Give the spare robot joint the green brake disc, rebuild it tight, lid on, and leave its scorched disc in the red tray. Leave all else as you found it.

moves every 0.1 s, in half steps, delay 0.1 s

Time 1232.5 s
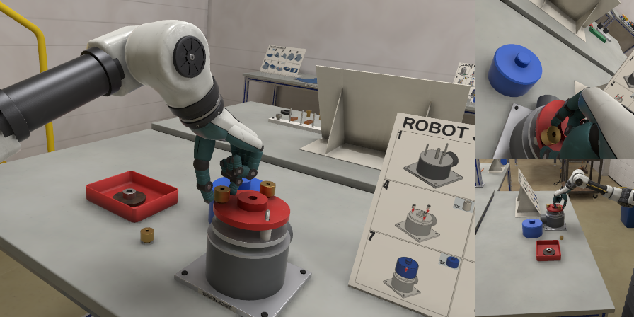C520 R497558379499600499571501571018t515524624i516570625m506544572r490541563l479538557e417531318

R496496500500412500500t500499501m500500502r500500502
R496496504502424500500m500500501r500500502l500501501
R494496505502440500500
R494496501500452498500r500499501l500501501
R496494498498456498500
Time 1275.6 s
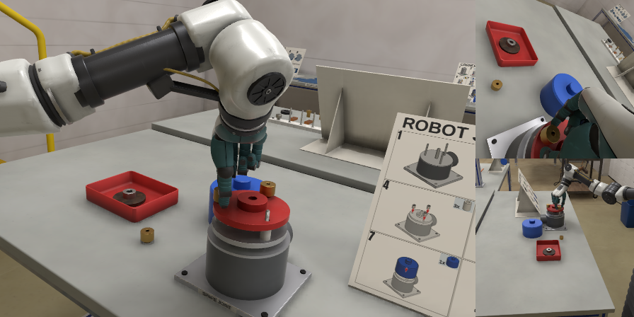C520 R498559379499600500491500600018t515524624i515570626m507544574r490540566l479539560e425522343

R492496499498494498500
R494496497
hold
R494496499500500500500
hold
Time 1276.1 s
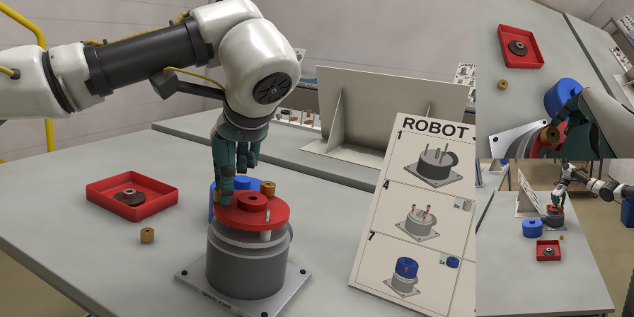C520 R497558379500600499486501599018t515524624i515570626m507544574r490540566l479539560e427518348

hold
Rt501504501i500494500
hold
Rt500504500i500494500
Ri500497499
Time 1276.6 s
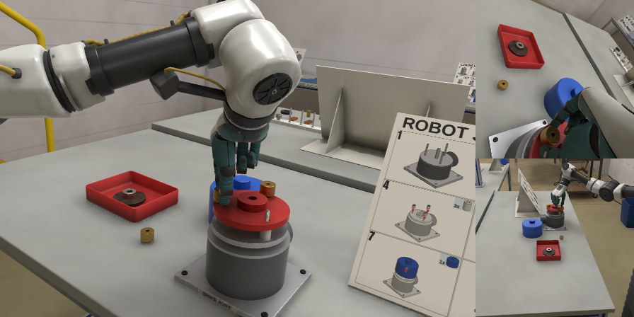C520 R497558379500600499486500599013t515527625i515566626m507544574r490540566l479539560e427517348

Rt500506498i501493498m500500499r500500499l500500499
Rt501508498i501492498m500500497r500500497l501500497
Rt501506498i501494498
Ri501493499m500500497r500500497
R494494499500502500500t500506499i501493498m500500497r500500497l500500498
R494494497500516500500m500500497l500500498
R494494497500532498500i501492498m500500497r500500497l500500498
R494496497500542498500t501508498m500500497r500500497l501501498
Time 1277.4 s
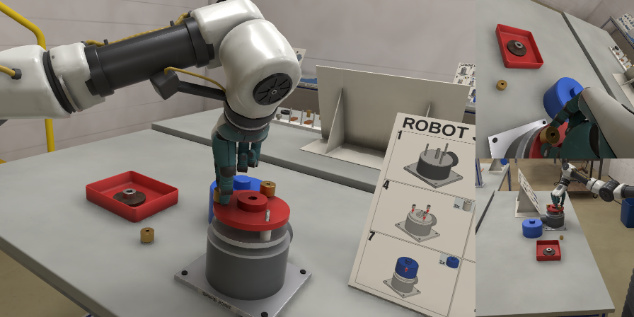C520 R498558379499600500489500599011t515528624i515564625m507544569r490540561l479539555e426519347

R494496499500544500500t501509498i501490498m500500497l501501498
R496496498500550500500t502510497i502488496m500500497r500501498l500501498
R496496498500566500500t502511497i502487496m500500497
R496496498500580500500t503512497i502486496m500501498r500501498l500501499
R496496498502588500500l500501499
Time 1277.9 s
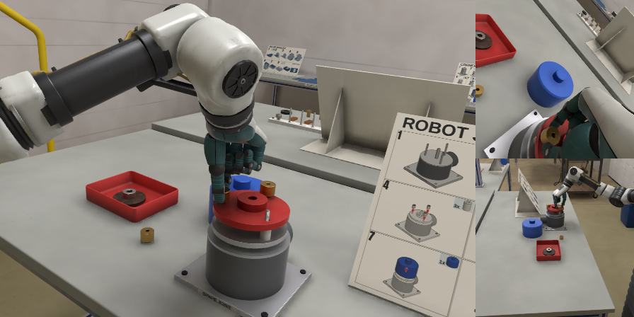C520 R498558379500600499530501595009t514530624i516563625m507544564r490540558l479540552e421529328

R496496498502590500500r499501499l500501499
R496496498502570498500
R496496498500536498500
Rt504510497i502488496r500502499
R498496498500502500500t504505499i501493498
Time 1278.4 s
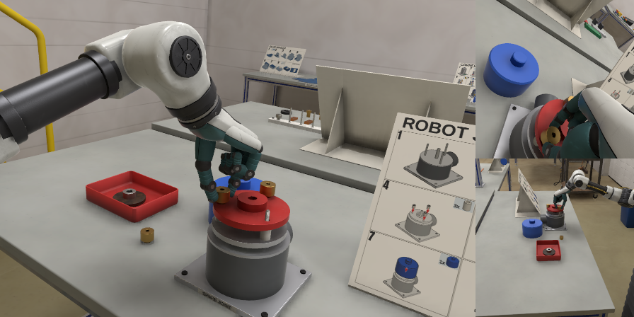C520 R498558380500600500579500561009t514531624i516564626m507545563r490541557l478542551e417532317

Ri501492498
Rt502504499i500494498
Rt500502500i500498500r500499500
Rt499499500i500501500
Rt499497500i500503500
Rt499495500i500505500r500500501
